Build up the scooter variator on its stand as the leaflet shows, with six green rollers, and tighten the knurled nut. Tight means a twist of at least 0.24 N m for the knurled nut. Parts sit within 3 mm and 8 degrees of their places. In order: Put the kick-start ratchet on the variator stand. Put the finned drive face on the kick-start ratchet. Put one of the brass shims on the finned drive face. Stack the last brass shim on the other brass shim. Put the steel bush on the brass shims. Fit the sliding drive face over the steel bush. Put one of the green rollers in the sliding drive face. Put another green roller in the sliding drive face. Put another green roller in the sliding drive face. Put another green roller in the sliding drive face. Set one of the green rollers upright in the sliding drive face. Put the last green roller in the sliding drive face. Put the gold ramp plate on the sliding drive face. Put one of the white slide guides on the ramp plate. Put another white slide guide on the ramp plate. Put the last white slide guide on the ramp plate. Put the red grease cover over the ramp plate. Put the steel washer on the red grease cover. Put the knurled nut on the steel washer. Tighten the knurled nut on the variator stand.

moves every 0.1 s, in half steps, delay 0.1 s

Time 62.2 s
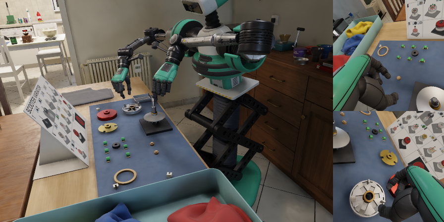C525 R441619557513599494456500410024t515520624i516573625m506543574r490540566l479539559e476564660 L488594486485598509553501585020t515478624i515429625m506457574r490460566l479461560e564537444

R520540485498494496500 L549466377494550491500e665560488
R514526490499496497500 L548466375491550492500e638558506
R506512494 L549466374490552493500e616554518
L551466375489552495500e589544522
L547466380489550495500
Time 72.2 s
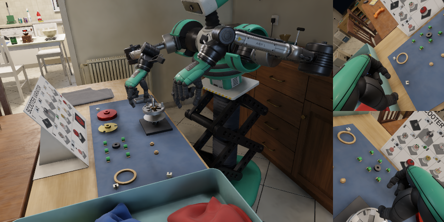C525 R462607496507600495416503446027t515518624i515576625m507543574r490540565l478540558e453576594 L510579430500600500598500521020t515478624i515429625m506457574r490460566l479461560e614557445

R430596439508538503500l500500501e528518427
R435588442508536503500
R451568458506528502500
R469546472503518502500
R485524487
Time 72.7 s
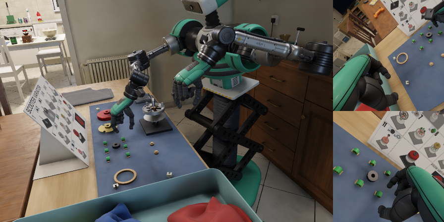C525 R446628482506600501404506474027t515518624i515576625m507543574r490540566l478540559e460581575 L510579430500600500598500521020t515478624i515429625m506457574r490460566l479461560e614557445

hold
R499500502499502502500
hold
hold
hold
hold
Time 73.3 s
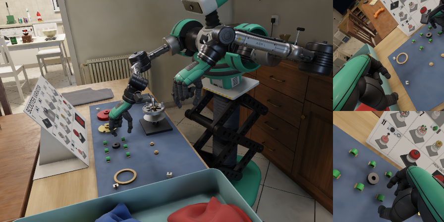C525 R444630481505600501403505477027t515518624i515576625m507543574r490540566l478540559e461582573 L510579430500600500598500521020t515478624i515429625m506457574r490460566l479461560e614557445

R499502502t500505500i500495500
R497506501t500510500i500490500
R497512501t501503500i501497500
R498516499i500500501
R500518500500502500500t500502500i500496500
R499520502t500503500i500495500
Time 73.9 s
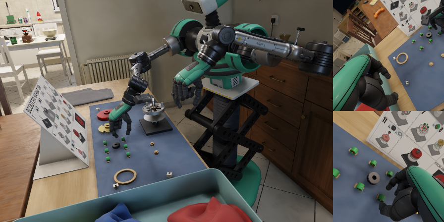C525 R444632481505600501403505477019t515523624i515571625m507543574r490540566l478540559e462583573 L510579430500600500598500521020t515478624i515429625m506457574r490460566l479461560e614557445

R499518502
R499512502t500499501
R500506500t500505499i500494498r500500499l501500499
Rt500501500i500499500r500500501l501499500
Rt500502500i500499500r500500501
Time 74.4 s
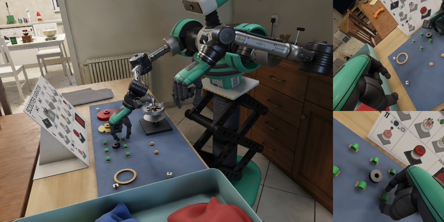C525 R444636481505600501403505478013t515526624i515564625m507543574r490540566l478540559e463584573 L510579430500600500598500521020t515478624i515429625m506457574r490460566l479461560e614557445

Rt501506499i501495499m500500499r500500499l500500499
Rt500503500i500499500m499500501r500500499l500500501
R502498501t500503501i500498501l500500501
Rt499502501r500500501l500500501
R502498501t499503500i500496500
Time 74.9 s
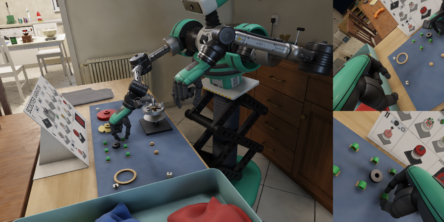C525 R444636481505600501403505478006t515531624i516562625m506543574r490540565l479539560e463584572 L510579430500600500598500521020t515478624i515429625m506457574r490460566l479461560e614557445

Rt499505500i500495500
R500498500t500502499i500498499
R500496500t501506498i501495498m500500498r500500499l500500499
R500490500t502510497i502491497m500500497r500500497l501500497
R502482501500498500500
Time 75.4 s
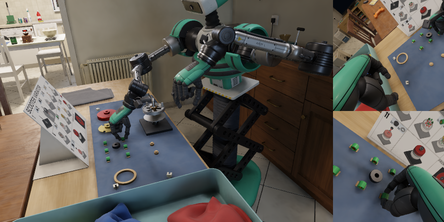C525 R444635481505600501403505478002t515534624i516559625m506543574r490540566l478539559e462584573 L510579430500600500598500521020t515478624i515429625m506457574r490460566l479461560e614557445

R509466511502490501500i501491497m500500497r500500497l501501497
R522450525503476502500m500500497r500500497l501500497e475478534
R541438542505454503500m500500497r500500497l500500498e464472560
R560434562507434504500m500500497r500500497l500500498e461472582
R572432575507422507500e465472595
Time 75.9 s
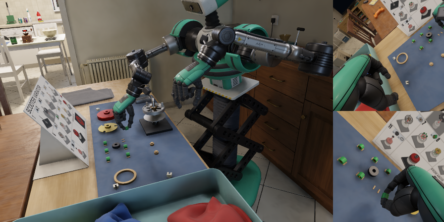C525 R450624488502600505411504455001t515535624i516558625m506544569r490540561l479539555e458580579 L510579430499600500598500521020t515478624i515429625m506457574r490460566l479461560e614557445

R577432579507418507500t500509497m500500497r500501497l500501498e471470596
R577438579507418507500e481472593
R571448574504422508500m500500497l500501498e488474589
R555464559504440505500t501509497m500500497r499501499
R535478538502462504500
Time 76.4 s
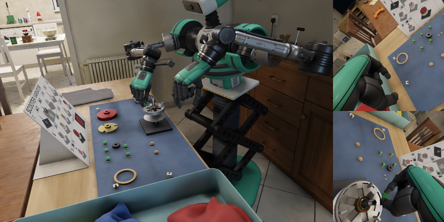C525 R469609508489599507461502408001t515535624i516558625m506544565r490541557l478541552e451573604 L510579430499600500598501521020t515478624i515429625m506457574r490460566l479461560e614557445

R518490517502480501500m500501498r500501499l500501499
R507496504
hold
Rr499501499
R500502500
R500510500501502498500
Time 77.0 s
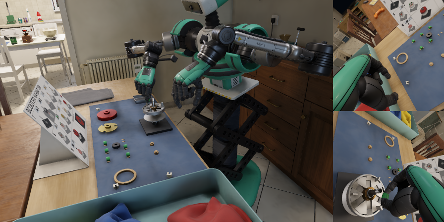C525 R472607511487599506473502404002t515535624i516558625m506545563r490542556l478542551e451571609 L510579430500600500598500521020t515478624i515429625m506457574r490460566l479461560e614557445

R500520500
R499526502498504499500
R499528502
R499524502500502500500
R500516500
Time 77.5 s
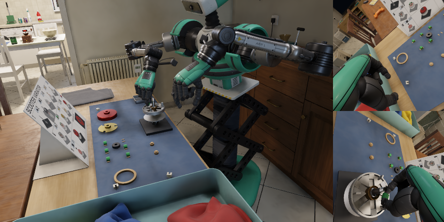C525 R472612511488599506471502404002t515535624i516558625m506545563r489542556l478542551e452574610 L510579430500600500598500521020t515478624i515429625m506457574r490460566l479461560e614557445

hold
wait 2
Rt501504499i501496499
Rt500501500i500499500
Rt500499500i500501500
Rt500498500i500501500
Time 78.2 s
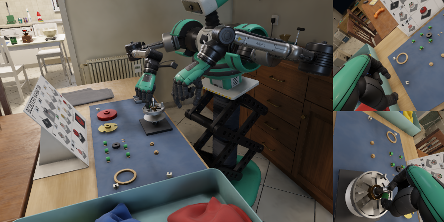C525 R472614511488599507471503404003t515534624i516559625m506545563r489542556l478542551e452575610 L510579430500600500598500521020t515478624i515429625m506457574r490460566l479461560e614557445

Rt500498500i500502500
hold
Rm500500501r500500501l500500501
Ri499502500m500499505r500500503l500498504
Rt500499500m500499504r500499504l500499503
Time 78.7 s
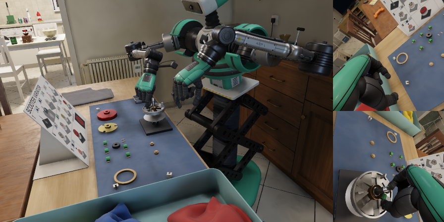C525 R472614511488599507471503404006t515532624i516561626m506545563r489542556l478542551e452575610 L510579430500600500598500521020t515478624i515429625m506457574r490460566l479461560e614557445

Rm500499507r500498507l501498505
R502494501r500500504l501500503
R502486501m500501504r500500503l500500503
R493480496500504500500m500500502r500500502l500500502
R483476486500510500500m500500502r500499503
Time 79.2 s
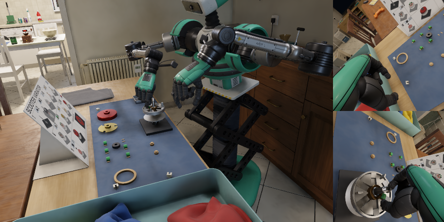C525 R472613511488599507471503404007t515531624i515563626m506544571r490541563l478540557e452574610 L510579430500600500598500521020t515478624i515429625m506457574r490460566l479461560e614557445

R461488471499524497500m500500502r500500502
R438512453499540494500m500500502r500500501l501500501e500502454
R417532437497554493500e504510440
R406544429497562493500m500500501e510516427
R401548426496564492500l500499501e515518421
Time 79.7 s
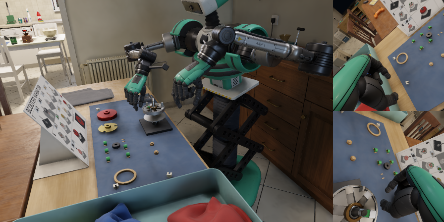C525 R459613502494599508446504416007t515531624i515563626m506543574r490541566l479540559e452574600 L510579430500600500598500521020t515478624i515429625m506457574r490460566l479461560e614557445

R401550426494564494500e522518414
R401548428493564496500e528514408
R406546432494562498500e538510405
R423540443493552500500e539506413
R446528459494536501500
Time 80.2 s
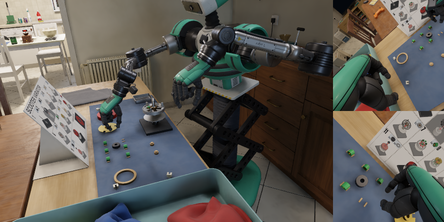C525 R434626483505600505409507459007t515531624i515563626m506543574r490541566l478539560e458578577 L510579430500600500598500521020t515478624i515429625m506457574r490460566l479461560e614557445

R467514478496520502500
hold
R497500498499502502500
R500500500
hold
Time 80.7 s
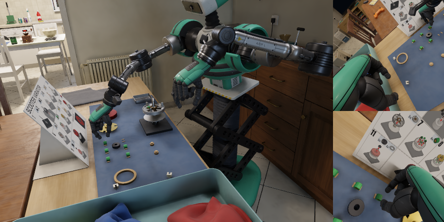C525 R426629477506600502403506476007t515531624i515563626m506543574r490541566l478539560e464578567 L510579430500600500598500521020t515478624i515429625m506457574r490460566l479461560e614557445

R500504500499502502500t501497500i500502500
R500512500
R500520500500502500500t500498500
R500526500500502500500
R500524500
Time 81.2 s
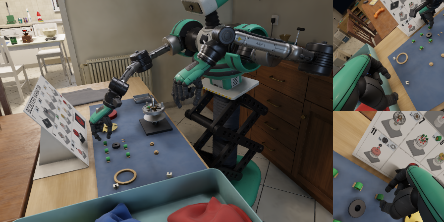C525 R426632477505600501403505477011t515528624i515565626m506544574r490541566l478539560e464579566 L510579430500600500598500521020t515478624i515429625m506457574r490460566l479461560e614557445

R499516502
R500508500
hold
R502500501
hold
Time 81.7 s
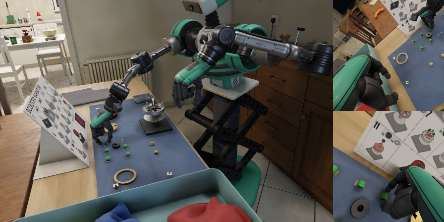C525 R426636477505600501403505478011t515528624i515565626m506544574r490541566l478539560e465581566 L510579430500600500598500521020t515478624i515429625m506457574r490460566l479461560e614557445

hold
R499498502500502500500t500505500i500494500
R501498503
Ri501494500
Rt500504500i501495500
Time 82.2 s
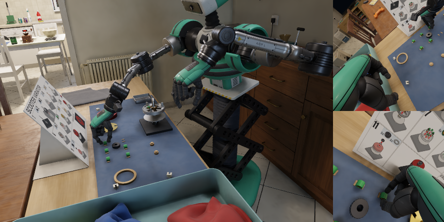C525 R426636477505600501402505478005t515532624i515560626m506544574r490541566l478539560e465581566 L510579430500600500598500521020t515478624i515429625m506457574r490460566l479461560e614557445

R500498500t500499500i500498499
R500496500t500504499i500495498m500500499l501501499
R500490500t501508497i501491496m500500497r500500497l501500497
R502482501500498500500t501511497i501491497l501500497
R512466508500492500500m500500497r500500497l501500497
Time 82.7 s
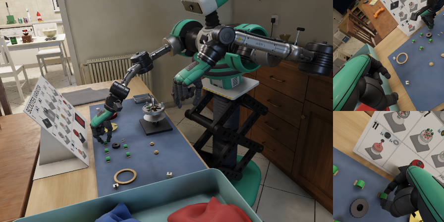C525 R426635477505600501402505478003t515533624i516557625m506544573r490541565l479539559e465581566 L510579430500600500598500521020t515478624i515429625m506457574r490460566l479461560e614557445

R528452516500484500500m500500497r500500497l501501497
R553442529500472500500m500500497e464484557
R576438541500460500500i502490497m500500497r500500497l500500498
R591436552500450500500m500500497r500501497l500500498
R597434556501446498500
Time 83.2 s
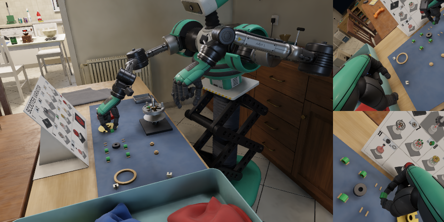C525 R436623483504600502409504460002t515534624i516557625m507544568r490540560l479540554e458578578 L510579430500600500598500521020t515478624i515429625m506457574r490460566l479461560e614557445

R600434555501446498500i501491497m500500497r500501497l500501498e479482568
R600434555501446498500e484478559
R600434555502446497500m500500497r500501498e487478552
R600440555502444497500m500501498l500501499e490482544
R598454554501446498500e493488539
